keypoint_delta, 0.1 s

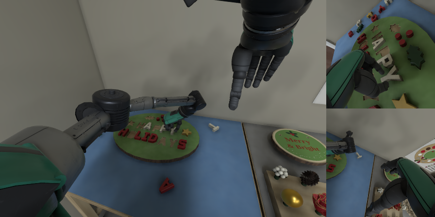R 157 141 271, 0 100 0, 55 0 84, 96, tips 15 -12 123, 21 106 124, 4 106 125, -13 107 122, -28 104 102. L 22 475 529, -2 100 3, 97 3 -25, 11, tips 16 -27 124, 17 -60 126, 7 -45 63, -10 -43 56, -22 -42 51. Base. Head 33 29. Camera 521, -2 55 84, 100 5 0

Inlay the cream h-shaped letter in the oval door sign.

R500500500 L485477498496501502504501499t499497501i499497500m500500504r500501504l500501503 B500500500
